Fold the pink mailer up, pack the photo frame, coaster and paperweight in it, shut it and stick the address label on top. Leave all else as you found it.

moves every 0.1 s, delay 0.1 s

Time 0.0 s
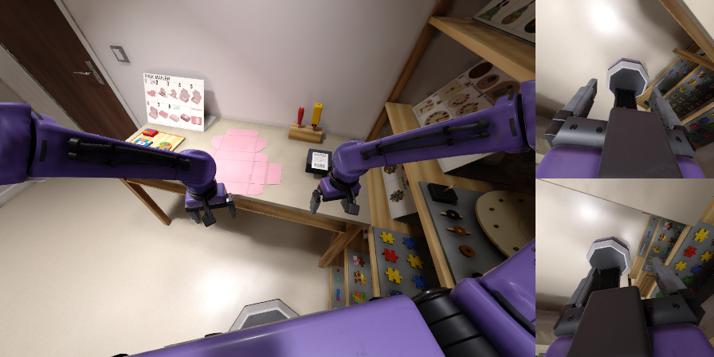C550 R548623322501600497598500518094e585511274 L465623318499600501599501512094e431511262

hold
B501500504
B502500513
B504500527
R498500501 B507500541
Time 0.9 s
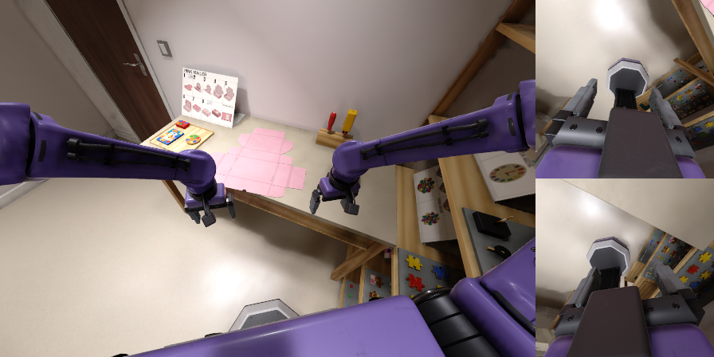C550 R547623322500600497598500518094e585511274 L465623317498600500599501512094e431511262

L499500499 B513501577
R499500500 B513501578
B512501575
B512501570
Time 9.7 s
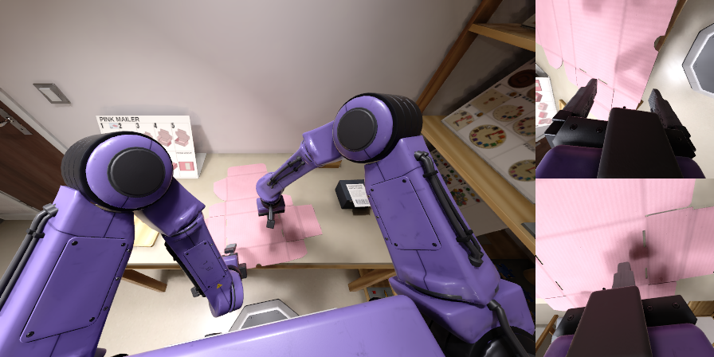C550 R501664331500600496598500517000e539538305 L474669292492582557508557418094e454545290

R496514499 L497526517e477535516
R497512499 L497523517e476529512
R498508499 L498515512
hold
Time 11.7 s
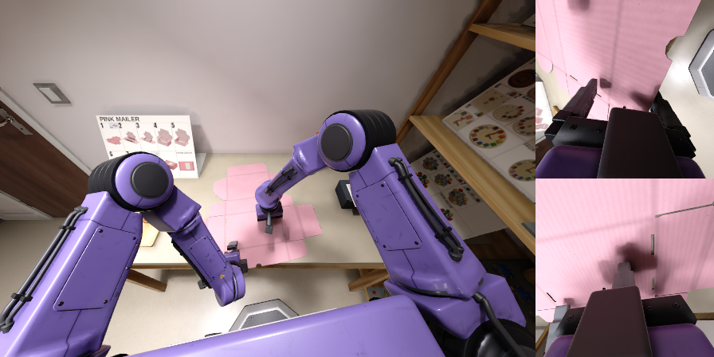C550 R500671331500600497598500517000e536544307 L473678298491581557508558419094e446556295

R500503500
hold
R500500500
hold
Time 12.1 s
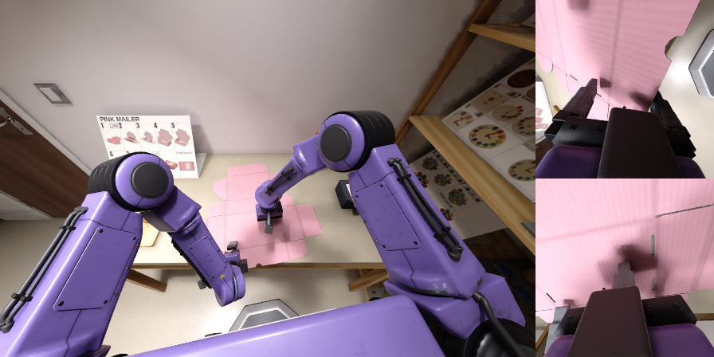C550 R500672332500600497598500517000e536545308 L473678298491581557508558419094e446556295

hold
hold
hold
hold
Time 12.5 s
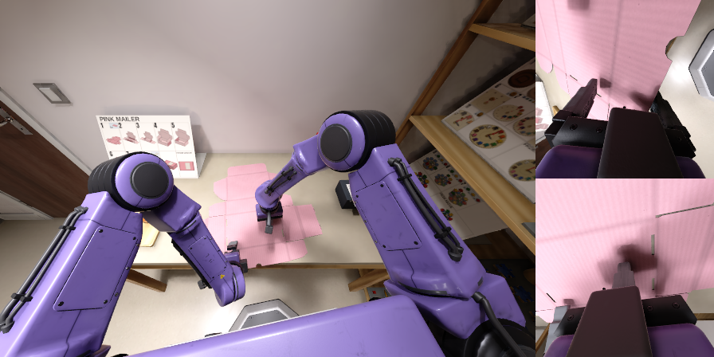C550 R500672331500600497598500517000e536544307 L473678298491581557508558419094e446556295

hold
R501501500
R501502500
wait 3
R500503500 L500499501
L500497501e494499500
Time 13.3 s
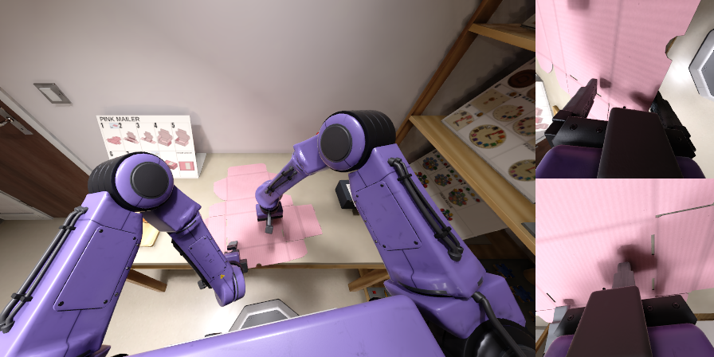C550 R501672331500600497598500517000e536544308 L473678298491581557508558419094e446556295

R500502500 L500495502
L500494502e489498500
L500493502
L500493501e488498500
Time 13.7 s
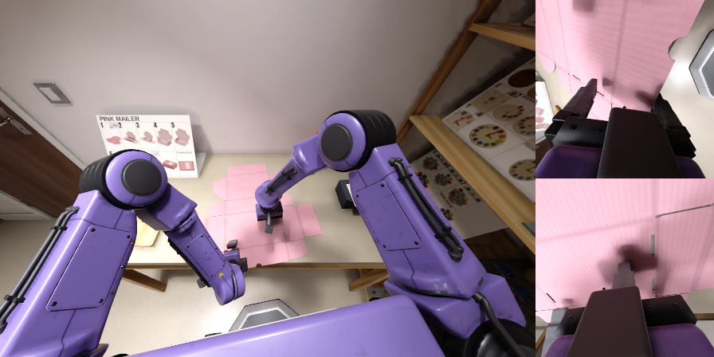C550 R501671331500600497598500517000e536544307 L473675299491581557508558419094e443555295

L500493501
L500494501
L500494501
L500493501
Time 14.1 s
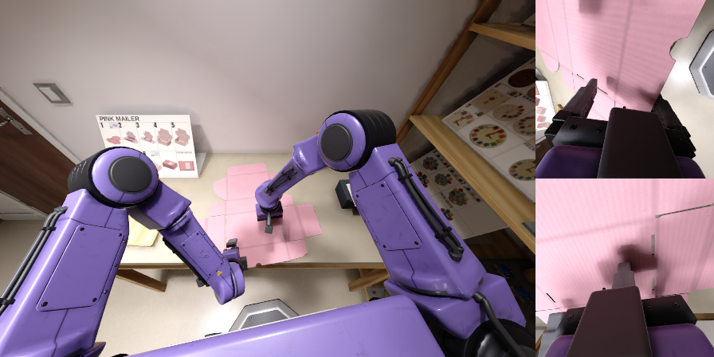C550 R501671331500600497599500517000e536544307 L473673299491581557508558419094e441553295

L500493501
L500493502
L500494502
L500493502
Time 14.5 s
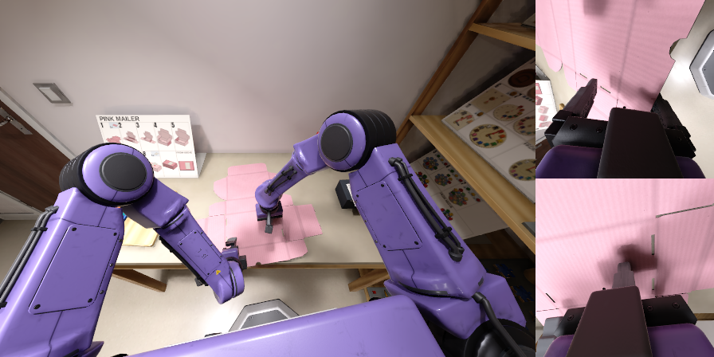C550 R500671332500600497599500517000e536544307 L473671299491581557508558419094e440551294

L500493502
L500493503
L501493503
R501503499 L501492503500500500486
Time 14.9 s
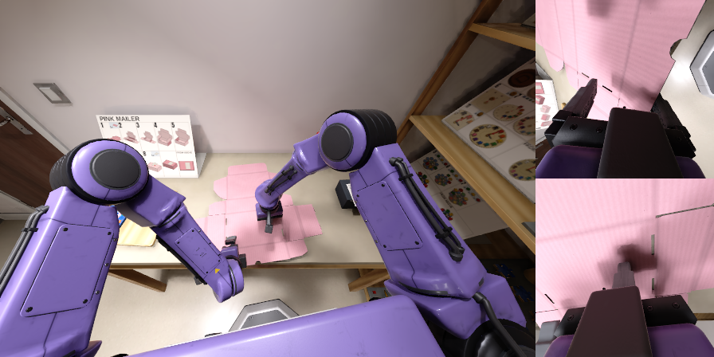C550 R500671332500600497599500517000e536544308 L473668300491581557508558419094e440549293

L501492503
R501503499 L500492503
L500493502
L500493502500499499484
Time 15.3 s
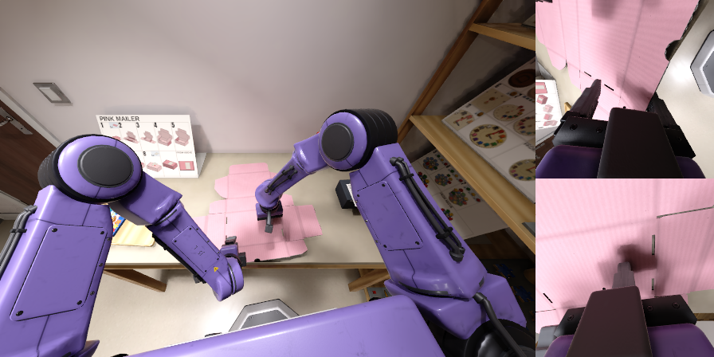C550 R500670332500600497599500517000e536544307 L473666300491581557508558419081e439546292

R501503498 L500493502
L500493503
R501502498 L500493504500500500500
L500493504500500500489
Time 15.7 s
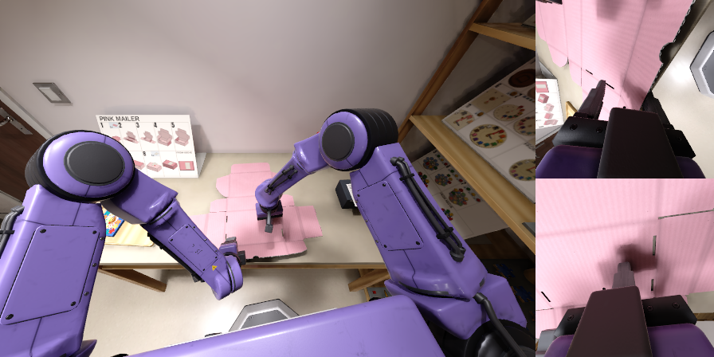C550 R500670332500600497599501517000e536543307 L473664301491582557508558419066e438544291

L499494504498500500500
L499495505496500499500
L499496505495500499493
L499498505493500499500
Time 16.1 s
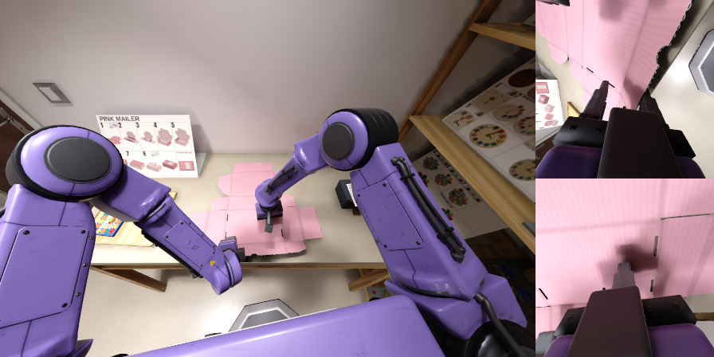C550 R500670332500600497599501517000e536543307 L472662302492584554508555417050e435541290

L499500505491500499495
L500500505490499498500
R501502498 L500500504490499498495
L501500504490499498500
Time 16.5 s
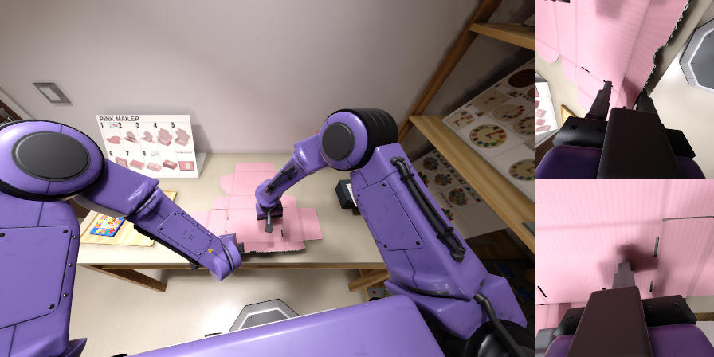C550 R501670332500600497599500517000e536543307 L472661303493590544509544411042e431538288

L501500504490500498500
L501500505490500498500
L501500505490500498500
R500503498 L500500506490500498500
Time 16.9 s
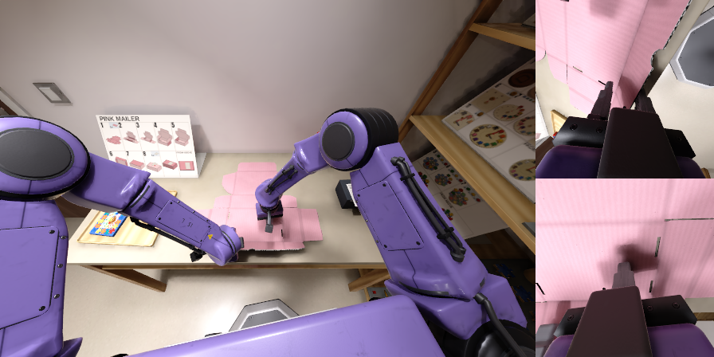C550 R501670332500600497599500517000e536543307 L472661304495595532510532406042e429536287

L500500506490500498500
L500500507490499498500
L500500506491499498500
L500500505491499498500
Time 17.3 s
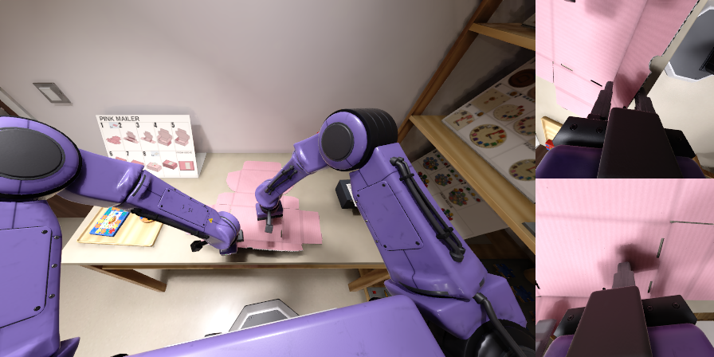C550 R501670332500600497599500517000e536544307 L472661305497598520511520403041e427537287

L500501504491500498500
L500501504491500498500
L500501504491500498500
R500502499 L501501504492499498500
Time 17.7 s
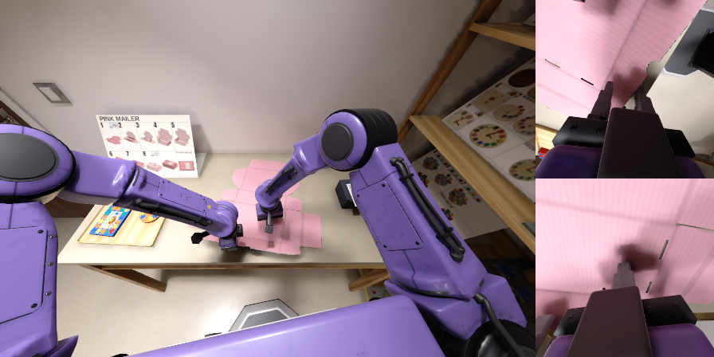C550 R501671331500600497598500517000e536544307 L472661306499600508511508401041e422540287

L501500506493499498500
L500500507495500498500
L500500507
R500501500 L499501507
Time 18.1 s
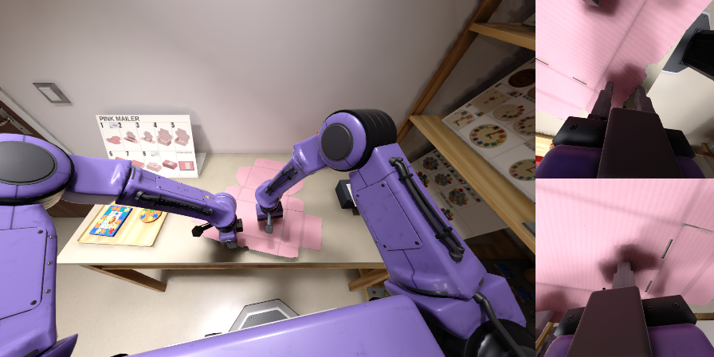C550 R501671331500600497598500517000e536544307 L472660309501600501511501401041e418544288

R500501501500501500500 L499501506
L499501506
R500502500 L499501506
hold
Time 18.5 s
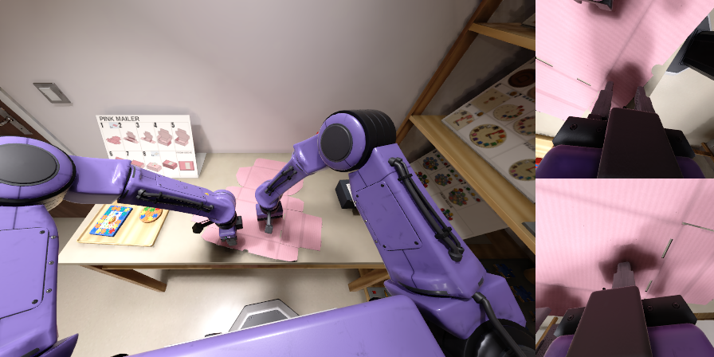C550 R501671331500600497599500517000e536544307 L471661311501600501511501401041e418545289

hold
hold
R500500500500500500514 L501497497502500501506
R500498500500500500507 L502493493505500501515
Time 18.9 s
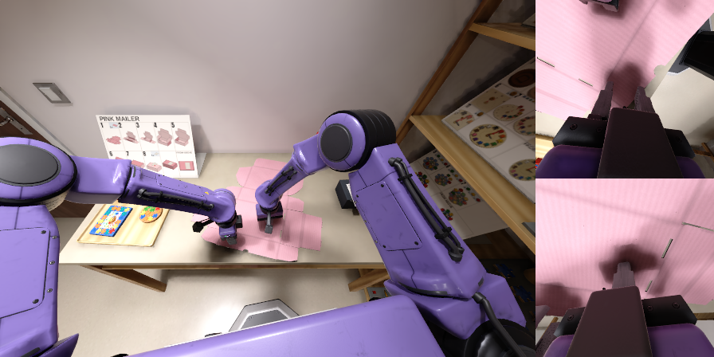C550 R501671331500600497599500517008e536544307 L471661311501600502511502401041e418545288

R500496500 L502490489508500501500
R500495500500500500505 L502487487509500501512
R500495501500503500500 L502486486510500502500
R500497502500507500524 L502486486511499502512
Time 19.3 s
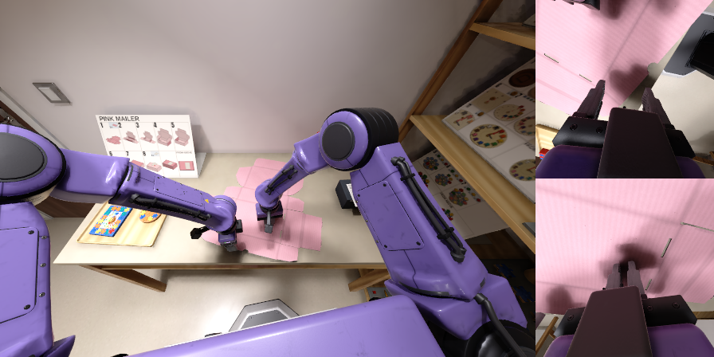C550 R500670331500600496599500516019e536543307 L472657307499599513511513401068e423536285

R501500505500511500500 L503489485512499502500
R501501506500513500519 L502493484512500502504
R502501508500514500500 L502497484512500503500
R502500509500514500519 L502499484512500503503e520494499
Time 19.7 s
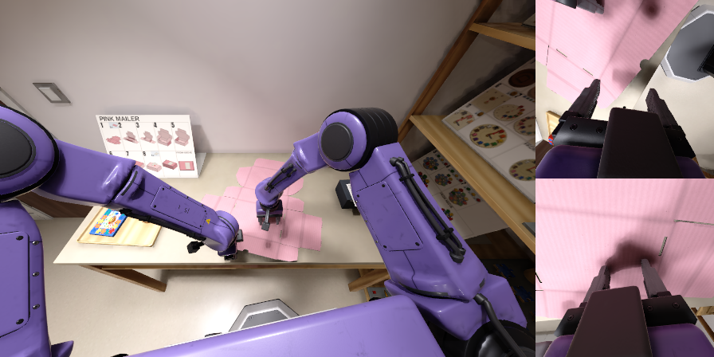C550 R501670334500600496600500500057e535543307 L473654301496596528511528405084e433527281

R502500510500514500500 L503500485513500502500
R501500509500513500513 L503500486513500502503
R501500506500512500500 L503500487512500502500
R500500504500510500500 L503500487512500502500
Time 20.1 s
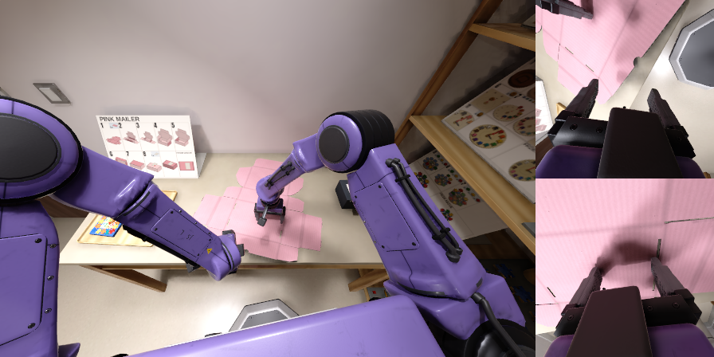C550 R501670337499600496599500483089e535544307 L474655296493590543509543410090e440528282

R500501502500507500500 L502501487511500501500
R500503501 L501501488510500501504
R500505500 L501502490509500501500e517511506
R500505500 L501501492507500501500e513512507
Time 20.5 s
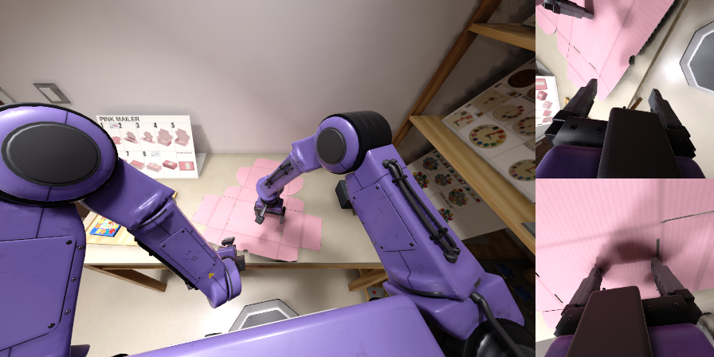C550 R501671338499600496597500477089e534545307 L474656292492583555509555417094e447531284

L501501495504500501500
R500501501
hold
hold
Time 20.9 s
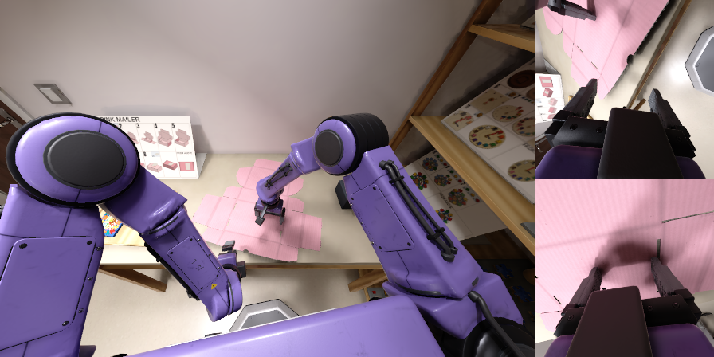C550 R501672338499600496597500477089e534546308 L474657291491581557508558419094e449534285

L500500501
hold
R500502500
hold
R500503500
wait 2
R499503500500499500500
R499503500500497500500
R498504499500495500500
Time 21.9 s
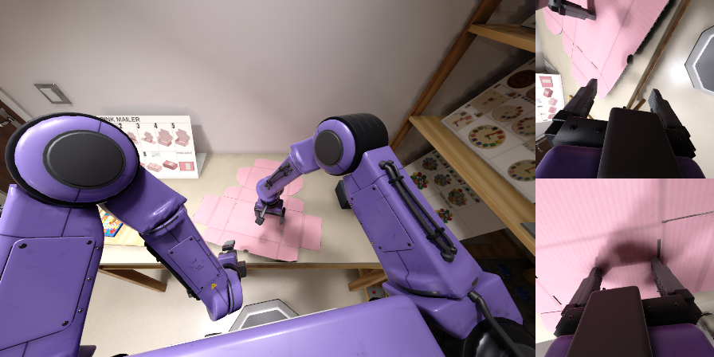C550 R501672338499600497598500478089e534546308 L474657291491581557508558419094e448534286

R498504499500494500500
R497504498500493500500
R497504498500492500500
R497504498500492500500
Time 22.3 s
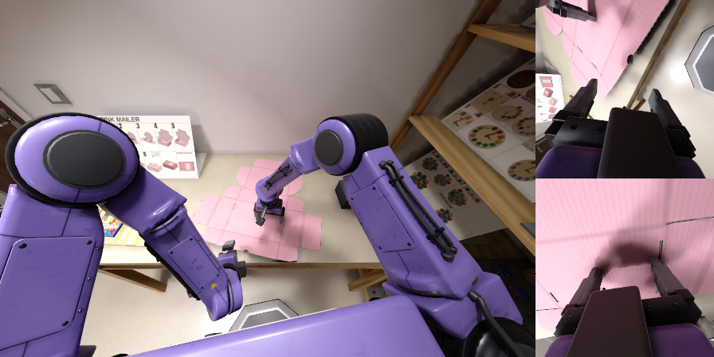C550 R500672338499600497599500485089e534546308 L474657291491581557508558419094e448534285

R497504498500491500500
R496504497500491500500
R496504497500490500500
R496504497500490500500
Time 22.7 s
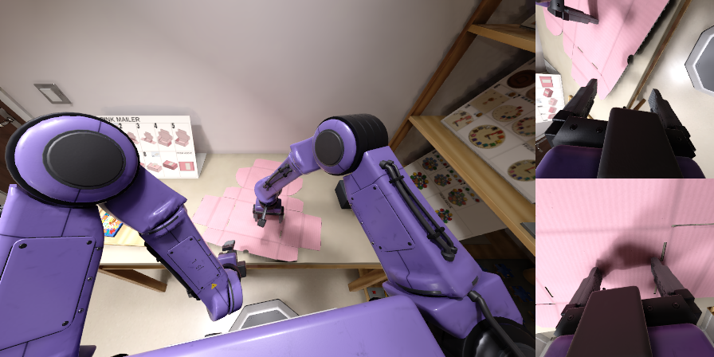C550 R499672337500600497600500495089e534546308 L474657291491581557508558419094e448534286

R496504497500490499500
R496504498500491499500
R497504497499491500500
R497504497499492499500
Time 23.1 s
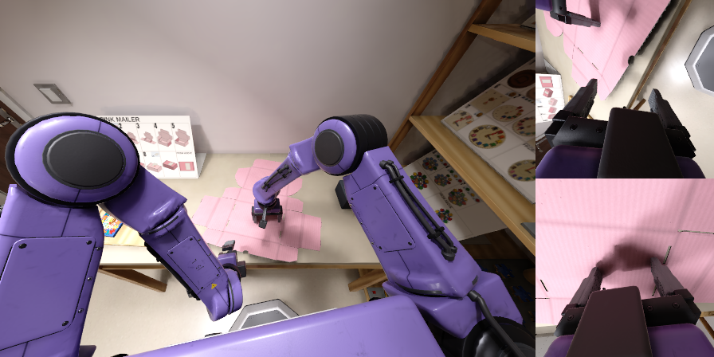C550 R498672336500600497600500506089e534547308 L474657291491581557508558419094e448534285

R498504497500492499500
R498504497500493499500
R498504497500494500500
R498504497500496499500
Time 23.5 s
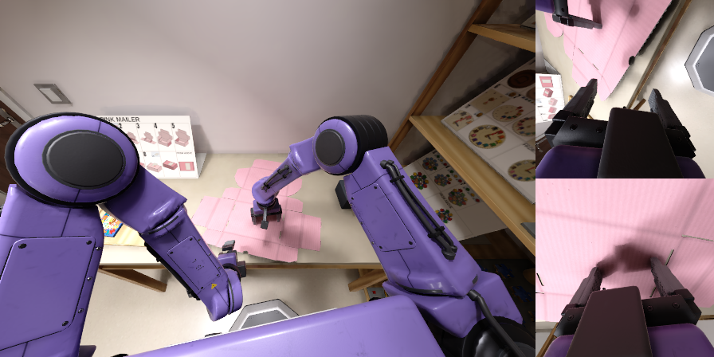C550 R498672336500600497599500515089e534547308 L474657291491581557508558419094e448534285

hold
hold
hold
L499500502501501500496
L498501504502504500500
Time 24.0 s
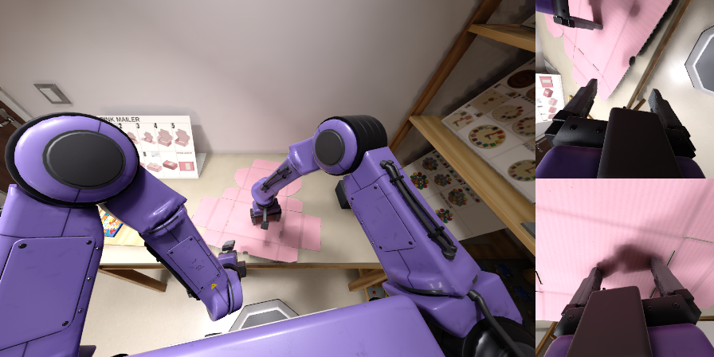C550 R497672335500600497599500516089e534547308 L474657291491581557508558419094e448534285

L497501505502506500494
L497501505502507500500
L497501505502508500493
L497503505503508500500
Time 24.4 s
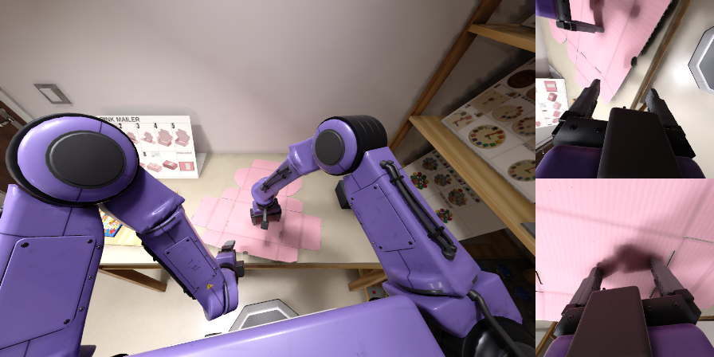C550 R497672335500600497599500516089e534547308 L473657293495580560502560420076e447534286

L497504505503508499500
L498504505502507499500
L498504505502507500492
L499504505502506500500e492508504
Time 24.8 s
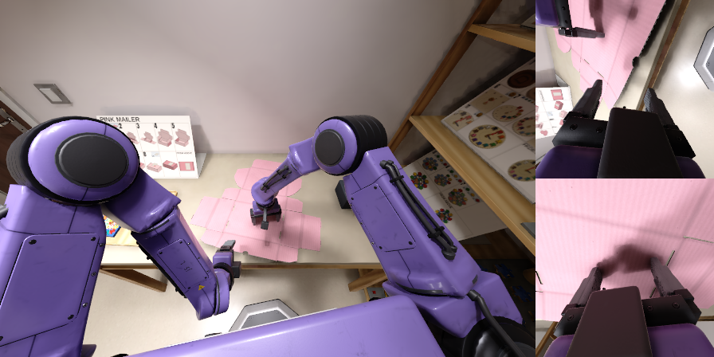C550 R497672335500600497599500516089e534547308 L472658294502578563495563422069e446536287

L499505504502506500500e488510506
L499504504502506500500e485510506
L498504504502507500491
L498504504503507500500e490509505
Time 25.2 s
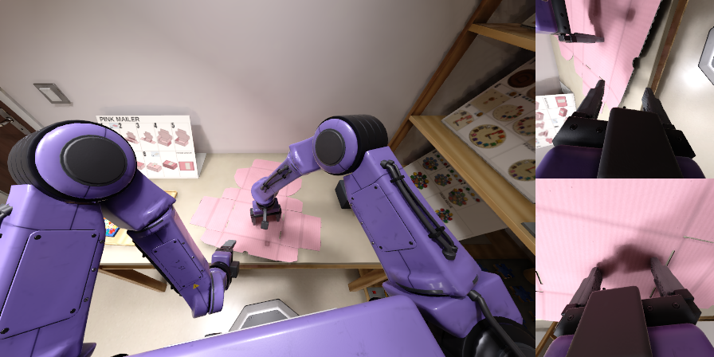C550 R497672335500600497599500516089e534547308 L471660296507576564488565425060e442539289

L498505504502506500500
L499505503502506500500
L498505504502506500500
L499505503502506499487
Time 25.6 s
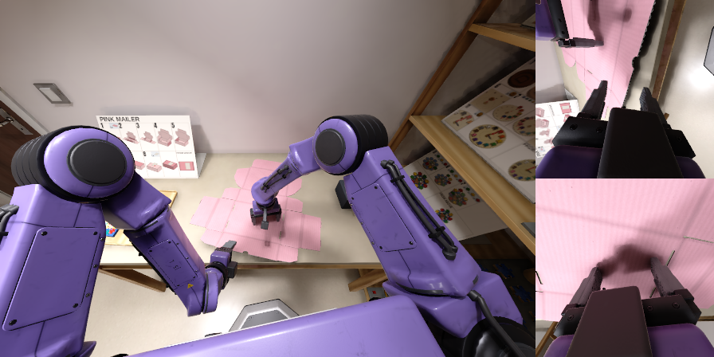C550 R497672335500600497599500516089e534547308 L471662297512574566482567428060e440542290

L499505503502504499500
L500506503
L499506504
L500507503501500500500
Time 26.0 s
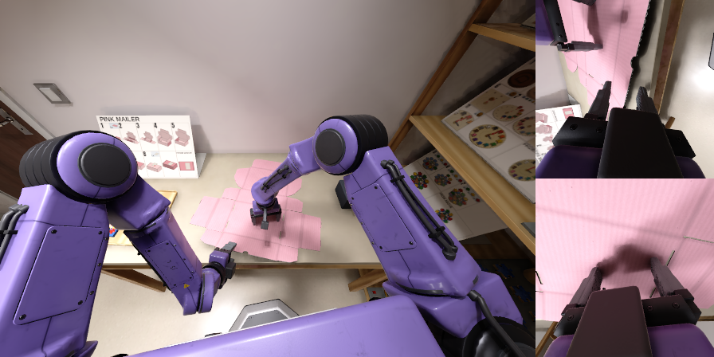C550 R497672335500600497599500516089e534547308 L470664298516573567479569430047e439544292

L500507503502500500500
L500507503
L499507503
L500506503501500499494
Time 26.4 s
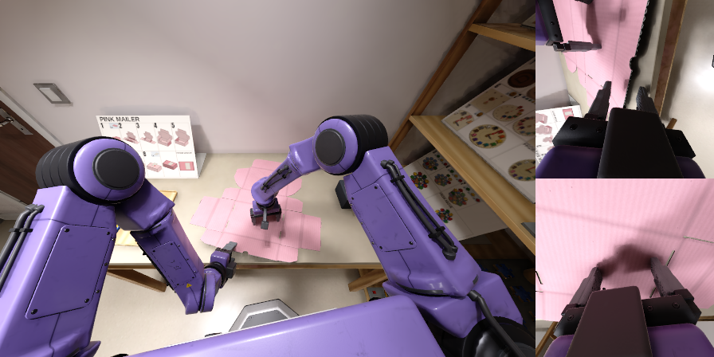C550 R497672335500600497599500516089e534547308 L470666299516571568479570431047e440548293

L500505504
L501504505502500500500
L501503506
L501503506501500500500
